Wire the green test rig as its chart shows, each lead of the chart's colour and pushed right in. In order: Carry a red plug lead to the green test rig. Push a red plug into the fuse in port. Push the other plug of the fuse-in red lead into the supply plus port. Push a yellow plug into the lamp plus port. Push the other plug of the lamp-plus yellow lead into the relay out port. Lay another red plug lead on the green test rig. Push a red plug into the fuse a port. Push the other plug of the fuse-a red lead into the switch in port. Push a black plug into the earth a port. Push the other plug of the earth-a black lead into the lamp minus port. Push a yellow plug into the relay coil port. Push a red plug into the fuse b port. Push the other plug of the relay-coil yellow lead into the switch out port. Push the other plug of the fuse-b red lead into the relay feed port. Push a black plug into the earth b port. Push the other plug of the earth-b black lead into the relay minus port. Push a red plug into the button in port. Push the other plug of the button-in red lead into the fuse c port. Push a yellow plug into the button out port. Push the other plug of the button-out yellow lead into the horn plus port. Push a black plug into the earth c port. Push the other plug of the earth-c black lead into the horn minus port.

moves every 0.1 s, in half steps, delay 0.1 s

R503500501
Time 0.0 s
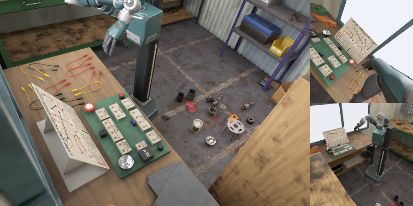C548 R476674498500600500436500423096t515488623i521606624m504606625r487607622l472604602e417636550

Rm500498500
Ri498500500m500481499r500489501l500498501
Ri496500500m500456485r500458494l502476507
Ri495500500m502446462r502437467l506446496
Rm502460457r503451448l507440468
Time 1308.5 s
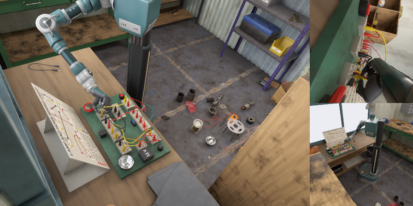C548 R464733436503542409600491499001t518534606i519556608m507545563r490543556l478542551e385670525

hold
R503502503
R504502501
hold
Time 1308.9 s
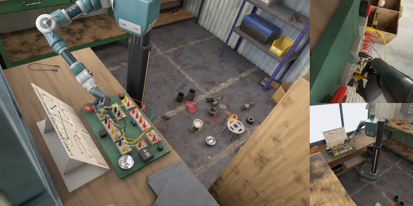C548 R464733436503542409600491499001t518534606i519556608m507545563r490543556l478542551e385670525

R504502501
hold
R503502501
R503504501t501506498i501493497l501500500
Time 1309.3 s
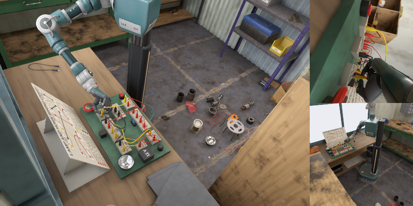C548 R464733436503542409600491499001t517534606i519556608m507545563r490543556l478542551e385670525

R503498501t501507497
Rt501508497i501492496
hold
Rm500500499
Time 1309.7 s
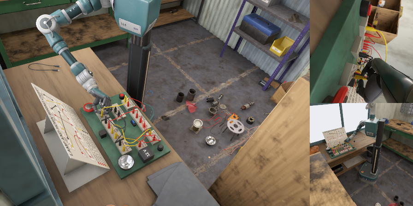C548 R464734436503543410600491499001t517534606i519556608m507545563r490543556l478542551e385670525

hold
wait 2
R503500501t501506497i501493496
R503502501
Rt501507497
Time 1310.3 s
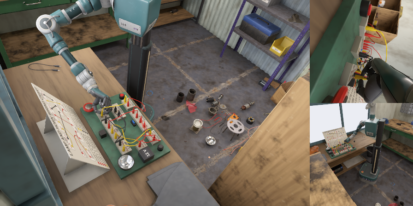C548 R464733436503542409600491499001t517534606i519556608m507545562r490543556l478542551e385670525

hold
Ri501492496
Rt502509496i502491495
Rt502510495i502490494
Rt502512494i503489493
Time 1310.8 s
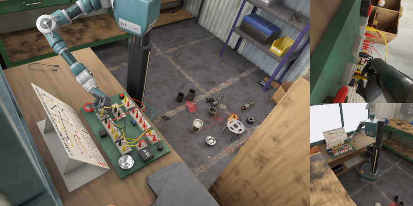C548 R464734436503542409600491499001t517534606i519555608m507545562r490543556l478542551e385671525

Rt502513494i503488493
Rt502514493i503487492
hold
Rt502514492i503486491
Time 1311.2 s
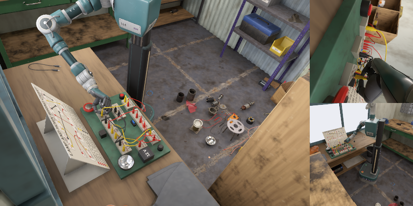C548 R464734436503542409600491499000t517535606i519555608m507545562r490543556l478542551e385671525

R503502501t502515492i503485491
R503504503
Rt503515492
hold
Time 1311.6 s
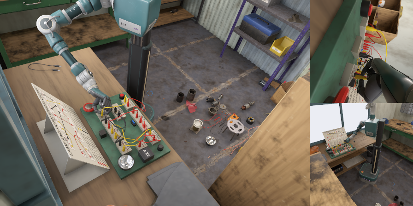C548 R464734436503542409600491499000t516536605i519555608m507545562r490543556l478542551e385671525

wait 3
R501506502
R501508502
hold
hold
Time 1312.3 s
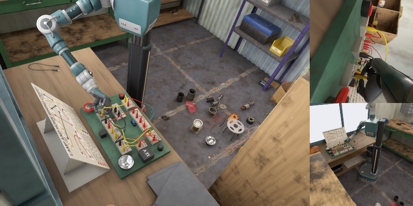C548 R464734436503542409600491499000t516536605i519555608m507545562r490543556l478542551e385671525

hold
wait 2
R503508501
hold
R503508501
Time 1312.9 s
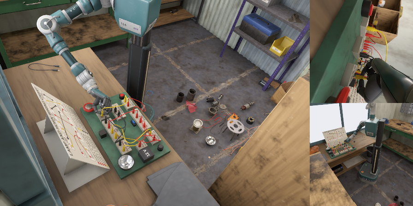C548 R464735436503542409600491499000t516536605i519555608m507545562r490543556l478542551e386672525

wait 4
R503506503
R503508503
hold
R503508503
hold
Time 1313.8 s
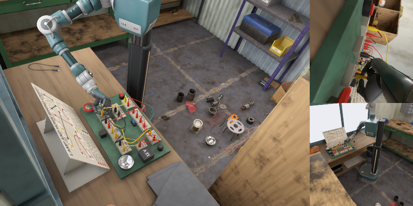C548 R464735436503542409600491499000t516536605i519555608m507545562r490543556l478542551e386672525

hold
hold
R503510503
R503512503
hold
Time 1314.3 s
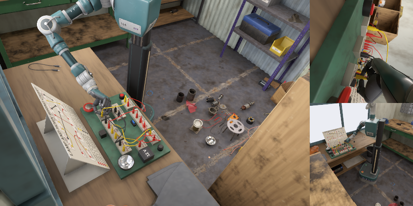C548 R464735436503542409600491499000t516536605i519555608m507545562r490543556l478542551e386672525

hold
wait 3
R502512506
R502514506
hold
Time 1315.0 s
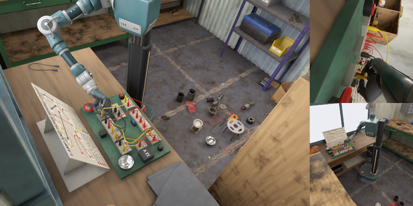C548 R463735436503542409600491499000t515536605i519556608m507545562r490543556l478542551e386672525

hold
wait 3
R503512503
R503514503
hold
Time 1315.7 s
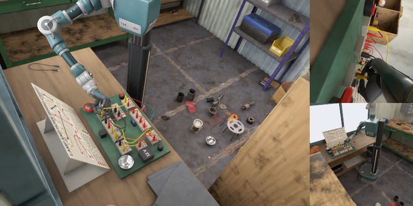C548 R464736436503542409600491499000t514536604i519556608m507545562r490543556l478542551e386673525

hold
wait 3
R503514503
hold
R501514504
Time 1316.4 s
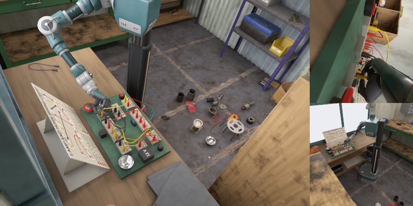C548 R464736435503542409600491499000t514537604i519556608m507545562r490543556l478542551e386673525

hold
hold
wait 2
R501516504
hold
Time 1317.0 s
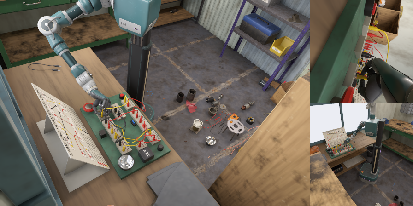C548 R463736435503542409600491499000t514537604i519556608m507545562r490543556l478542551e386673525

R501516504
hold
hold
hold
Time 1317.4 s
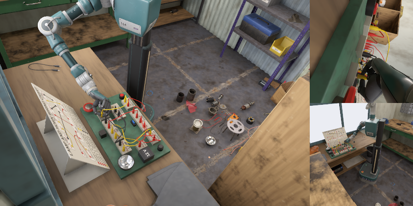C548 R463737435503542409600491499000t515537604i519555608m507545562r490543556l478542551e386673525

hold
Ri503485490
hold
R504510507
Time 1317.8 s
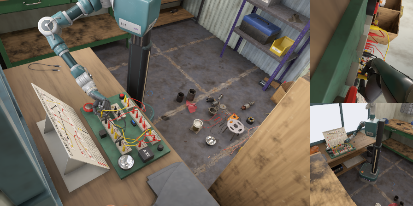C548 R463737435503542409600491499000t515537604i519555608m507545562r490543556l478542551e386673525

hold
R504512507
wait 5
R503514508
R503516508
R503516508
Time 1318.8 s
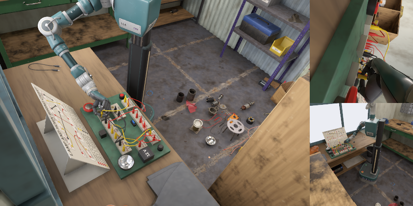C548 R463737435503542409600491499000t515537604i519555608m507545562r490543556l478542551e387673525

R503514508
hold
hold
hold
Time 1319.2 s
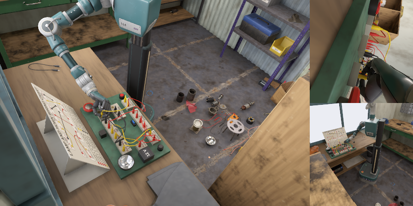C548 R463738435503542409600491499000t515537604i519554608m507545562r490543556l478542551e387674525

R503504508t504512494i503487491m500499502
R503498508t503504498i501495495m500501504r500499504l500500502
Rt503496502i500505499m500499509r500497508l501497505
Rt502493503i499509499m500499507r500499506l500498504
Rt502493503i499508499m499499506r500499504
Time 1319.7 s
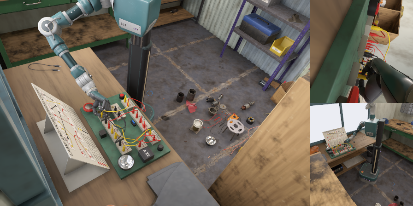C548 R463738435503543410600491499002t517535606i518558608m507544568r490541562l479540555e386674525

Rt501495501m499500503r500500503l500500502
Rt501499499i500501500m500500503
Rt500500499m500500503r500500502
Rm500500503l500500502
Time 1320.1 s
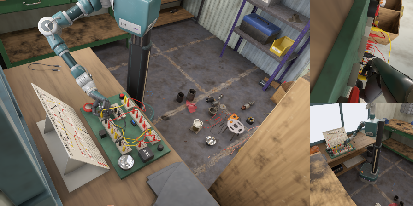C548 R463738436503542410600491499009t518530607i518564607m506544573r490540565l479539557e386674526

Rm500500503
Rm500500503l500500502
hold
R504498499501500502500
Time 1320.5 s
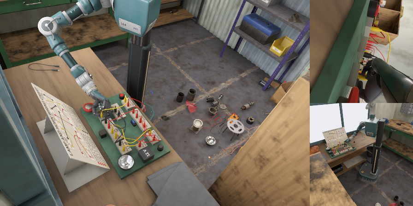C548 R463738436503542409600491499009t518530607i518564607m506543574r490540566l478539559e386674526

R506496500502498506500
R506494500503496508500
R507492502505496509500
R506492504505496509500
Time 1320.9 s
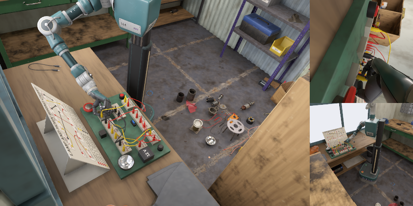C548 R463737436503544410600495501009t518530607i518564607m506543575r490540566l478539560e386672525

R506492504505496509500
R503494503504498507500m500500499
hold
hold
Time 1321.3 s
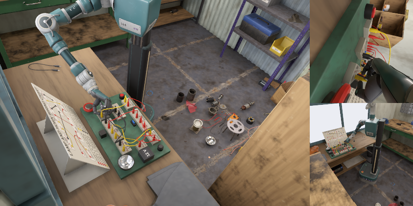C548 R464736436502547412600500502009t518530607i518564607m506543575r490540566l478539560e386666521

Rm500500499
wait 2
Rt500505500i500496501
hold
Ri501495500
Rt500498500i501494500
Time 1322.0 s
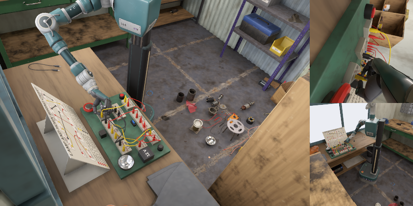C548 R464736436502547412600500502005t518532607i518561608m506543574r490540566l478539560e386666521

Ri501494499
Ri500495500
Rt500502499i500498499
Rt501509496i501495496m500500498r500500498l501500498
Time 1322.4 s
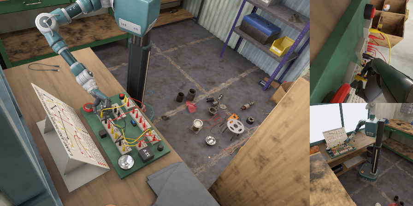C548 R464736436502547412600500502004t518531607i519555608m506543574r490540566l478539560e386666521

Rt501513493i502491493m500500497r500500497
Rt501513493i502489493m500500497l501500497
Rt501513494i502488494m500500497r500500497
Rm500500497r500500497l500500497
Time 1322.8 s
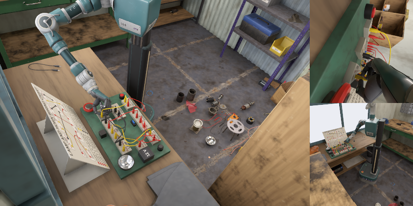C548 R464736436502547412600500502000t518534605i519555607m506543571r490540563l479539557e386666521

Ri500487492m500500497
Rm500500497r500500497l500500498
Rm500500497l500501498
Rm500500497r499501497l500501498
